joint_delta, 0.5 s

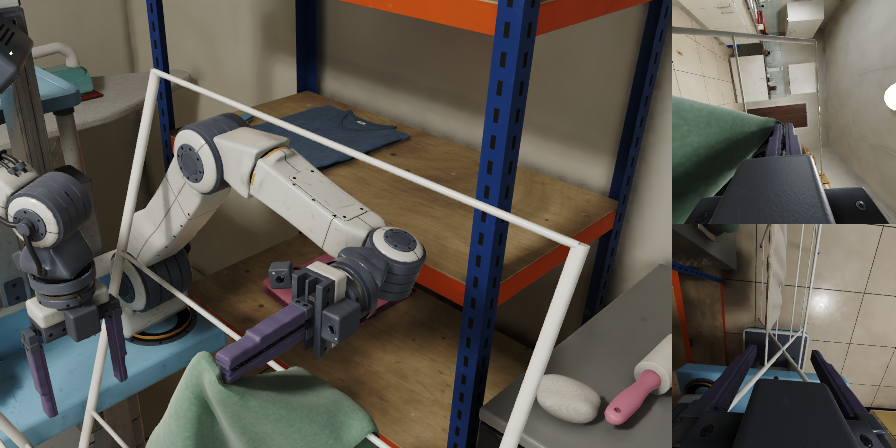R joints -30 -9 114 0 75 30, 518 -45 115, 0 0 -100, 0 -100 0, 80. L joints 4 30 77 94 88 -17, 793 -18 304, 13 -99 6, -1 6 100, 3. Torso joints 519. Camera 1212 -302 717, -63 61 -48, 69 72 1

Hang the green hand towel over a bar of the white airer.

L523472541391475497502
